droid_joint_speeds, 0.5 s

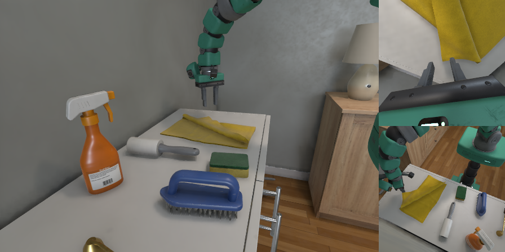R joints 45 21 -9 12 8 23 16, 598 -374 76, -1 0 -100, 75 66 -1, 39. Torso joints 379. Camera 354 418 302, 37 -85 -37, -92 -38 -5

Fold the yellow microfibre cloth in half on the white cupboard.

[0.01, 0.05, 0.01, -0.06, -0.06, 0.03, 0.13, 0.64, 0.000]
